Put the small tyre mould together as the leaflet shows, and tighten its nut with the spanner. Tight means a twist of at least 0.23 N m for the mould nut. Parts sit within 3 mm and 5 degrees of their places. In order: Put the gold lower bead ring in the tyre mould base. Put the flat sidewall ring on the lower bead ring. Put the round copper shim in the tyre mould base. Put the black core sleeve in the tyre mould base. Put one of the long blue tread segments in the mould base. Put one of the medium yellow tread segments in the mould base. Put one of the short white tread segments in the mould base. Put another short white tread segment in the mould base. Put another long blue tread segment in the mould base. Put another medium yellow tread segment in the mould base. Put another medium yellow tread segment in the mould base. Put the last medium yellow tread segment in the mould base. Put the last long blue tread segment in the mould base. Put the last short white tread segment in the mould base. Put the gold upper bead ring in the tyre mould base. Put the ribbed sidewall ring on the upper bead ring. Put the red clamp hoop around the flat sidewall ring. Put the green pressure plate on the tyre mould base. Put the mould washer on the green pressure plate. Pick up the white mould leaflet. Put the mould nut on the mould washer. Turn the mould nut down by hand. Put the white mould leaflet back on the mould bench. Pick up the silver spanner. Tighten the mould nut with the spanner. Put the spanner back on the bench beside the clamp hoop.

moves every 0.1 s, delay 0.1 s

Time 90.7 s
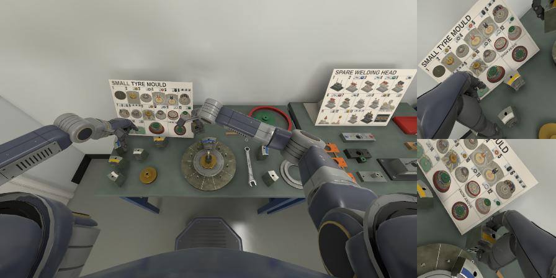C556 R486636358501600502456499590034t515523624i523572625m506572625r490543556l478542551e569592303 L413630339500600500482500402063t515508624i515403626m506457574r490460566l479461559e371557247 E500556

R484499469500469501500e509498499
R485502471501469501500e506497500
R487505474500470500500
R488511477500475500500
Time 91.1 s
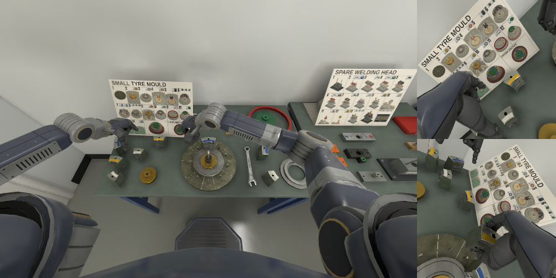C556 R477638345500600503416498554034t515523624i523572625m506572625r490543556l478542551e573591302 L413630339500600500482500402063t515508624i515403626m506457574r490460566l479461559e371557247 E500556

R489519479500481501500
R493525485500490501500
R497526490
R499516495e497505497
